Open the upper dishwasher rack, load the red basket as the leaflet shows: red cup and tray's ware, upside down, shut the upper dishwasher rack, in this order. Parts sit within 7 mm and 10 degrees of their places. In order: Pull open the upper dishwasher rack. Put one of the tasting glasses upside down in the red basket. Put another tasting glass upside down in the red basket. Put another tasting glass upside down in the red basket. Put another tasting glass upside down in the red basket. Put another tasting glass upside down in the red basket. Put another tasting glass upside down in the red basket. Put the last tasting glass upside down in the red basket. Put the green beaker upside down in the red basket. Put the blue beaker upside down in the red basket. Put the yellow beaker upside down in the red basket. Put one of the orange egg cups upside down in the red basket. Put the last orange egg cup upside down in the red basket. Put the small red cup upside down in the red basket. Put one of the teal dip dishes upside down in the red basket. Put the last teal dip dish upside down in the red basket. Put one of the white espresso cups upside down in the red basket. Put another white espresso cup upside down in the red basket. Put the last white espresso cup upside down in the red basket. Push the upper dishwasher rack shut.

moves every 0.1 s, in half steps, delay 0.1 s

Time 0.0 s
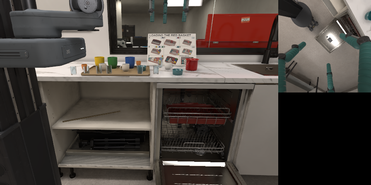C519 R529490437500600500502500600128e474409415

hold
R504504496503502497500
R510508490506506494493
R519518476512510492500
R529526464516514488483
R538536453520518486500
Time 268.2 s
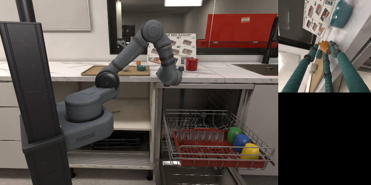C519 R536558519495509599587549500045e513498441

R500500500499500501490
R500500500499500501490
R500500500500500500500
hold
hold
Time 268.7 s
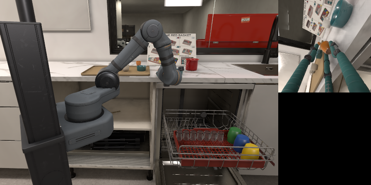C519 R536558519495510599587550499044e513498441

R501492499
R503482497
R506464492
R509452489
R510456488
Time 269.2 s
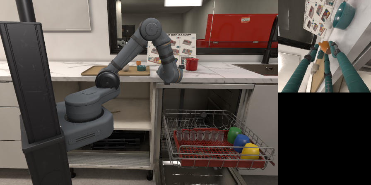C519 R537554518495510599587550499044e510496440

R509468492
R506482494
hold
hold
hold
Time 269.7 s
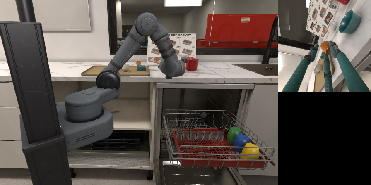C519 R538546516495510599587550499044e507492438

R507500487
R516498471499500499500
R530500444496500496500
R543504423490502493500
R555516407485502487500
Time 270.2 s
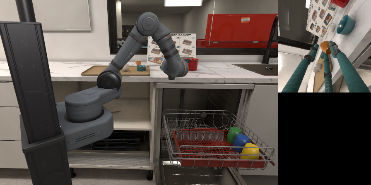C519 R542546510496511599588548498044e509492434

R563528398478502482500
R570544400471504478500
R573560406462504475500
R573572414457502472500
R573580420453502468500e509512489
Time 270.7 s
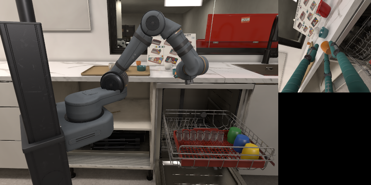C519 R560556483502534594594530487044e514492421

R571590427449500466500
R570596434444496467500
R572600437443494469500
R574602441441492470500
R571606444438488473500
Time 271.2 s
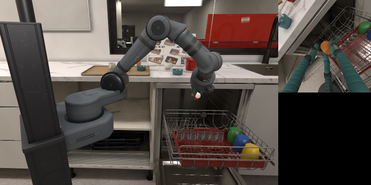C519 R579580463514571569599494486044e520496420

R569606448437486474500
R571606449438486479500
R571604452438484481500
R571604452438482484500
R572602454441484487500
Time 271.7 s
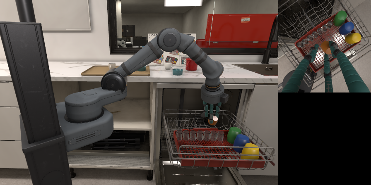C519 R599609448524594525596473510044e531508428

R573598452445484492500
R573594452451484494500
R568580455460488496500
R558562459469492496500
R542540471480494497500
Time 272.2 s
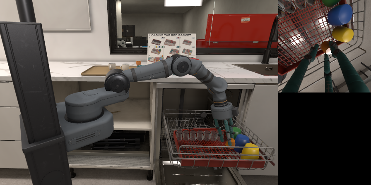C519 R618635435528595484591479536044e546537437

R524524485492496497500
R510510496
R503504500499498499500
hold
hold
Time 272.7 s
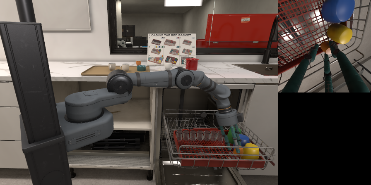C519 R624641430530592476590481540044e549549436

R499506501
R499512501
R499522501
R499530501500502500500
R499536501
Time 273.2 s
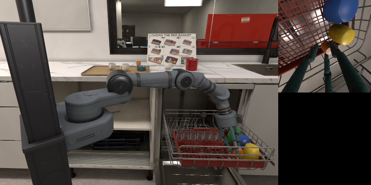C519 R624643430530592475590481541044e549551436

R501538501
R501530501
R500522500
R501514501
R501508501
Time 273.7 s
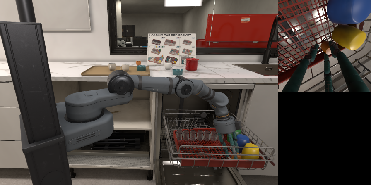C519 R624652430530592475590482540044e549560435

hold
hold
R500500500500500500514
R500500500500500500506
hold
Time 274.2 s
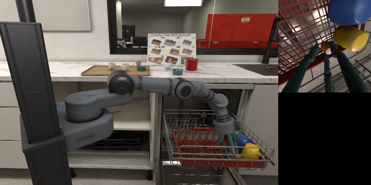C519 R624653430530592475590481540045e549561435

hold
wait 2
R499496501
R497490503
R493478507
R486466511501498501500
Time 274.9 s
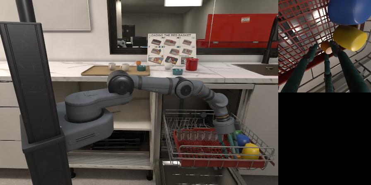C519 R623652430530592475590481540050e549560435

R474450519503494503500
R464438526507492504500
R451424536510488507500
R442416538511486509500
R437408546512482510500
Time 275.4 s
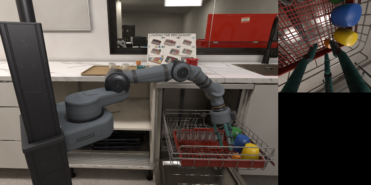C519 R616638437529594482587481545050e544538439

R434406549514480512500
R432404551517478512500
R431404552518476513506
R432404556520474512500
R431406560520474512500
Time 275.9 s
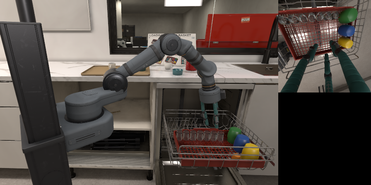C519 R598612449524597500579481559050e531509439

R430408563521474510500
R432410565522474509505
R430412566524472508500
R430414572522472506500
R430416577522472506500
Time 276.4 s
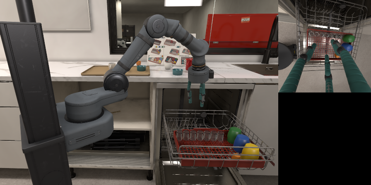C519 R579587466515596523564473572061e515492436

R430420580525472506506
R431424582527472505500
R431426587527472502500
R430430592527472499500
R430436594527472499505
